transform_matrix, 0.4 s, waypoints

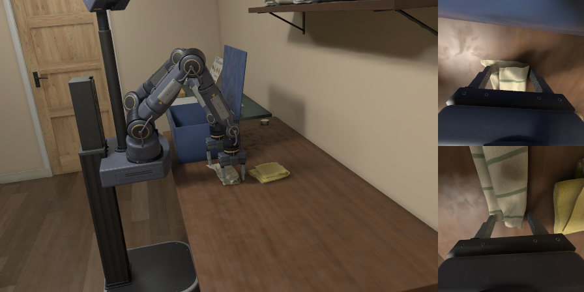R 416 -283 20, 0 0 -100, 100 1 0, 72. L 404 -64 21, 0 0 -100, 100 0 0, 86. Base. Camera 72 -1767 711, 18 93 -33, 97 -22 -8
right matrix: -0.006 1.000 0.000 0.416 1.000 0.006 0.002 -0.283 0.002 0.000 -1.000 0.020; gripper: 0.072
left matrix: 0.003 1.000 -0.001 0.404 1.000 -0.003 0.005 -0.064 0.005 -0.001 -1.000 0.021; gripper: 0.086
base: 0.000 0.000 0.000

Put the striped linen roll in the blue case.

right matrix: -0.006 1.000 0.003 0.416 1.000 0.006 0.001 -0.283 0.001 0.003 -1.000 0.016
left matrix: 0.003 1.000 0.003 0.404 1.000 -0.003 0.003 -0.064 0.003 0.003 -1.000 0.017
